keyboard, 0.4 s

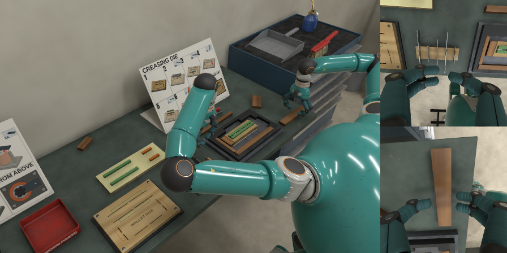R 474 889 1120, 0 100 0, 67 0 -74, 41, tips 0 -30 129, 12 29 131, -12 29 131. L 43 753 785, 0 100 0, 73 0 68, 15, tips 0 17 130, 12 -15 131, -12 -16 131. Base. Camera 921, 0 66 75, 100 1 0

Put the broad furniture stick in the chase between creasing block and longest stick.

R> f21 s1 i1 e1 x1
